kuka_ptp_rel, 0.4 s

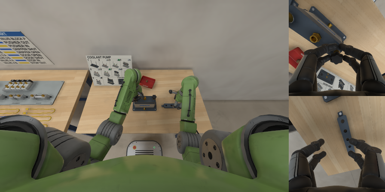R joints 9 -31 71 69 54 -140 63, 428 -253 164, 0 1 -100, 95 -31 0, 59, tips 19 -38 147, 18 37 147, -18 38 146, -18 -37 147. L joints -20 -17 67 62 121 146 90, 458 62 186, 0 -1 -100, -64 77 0, 0, tips 18 11 142, 18 -5 140, -18 -23 146, -18 23 146. Torso joints 833. Base. Head 0 60. Camera 99 -1 843, 50 0 -87, 0 -100 0

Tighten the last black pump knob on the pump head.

R: PTP_REL {A1 0.01, A2 1.49, A3 -2.83, A4 2.12, A5 1.19, A6 -1.59, A7 1.18}
R: GRIP(59.3)
L: PTP_REL {A1 1.02, A2 -4.02, A3 6.09, A4 -4.13, A5 3.56, A6 -4.57, A7 -26.47}
L: SET_thumb({thumb_x -0.3, thumb_y -1.1, thumb_z -0.9})
L: SET_index({index_x 0.0, index_y 1.8, index_z -0.1})
L: SET_middle({middle_x 0.0, middle_y 2.6, middle_z -1.0})
L: SET_ring({ring_x 0.0, ring_y -3.6, ring_z -1.5})
SET_torso({t1 1.1})
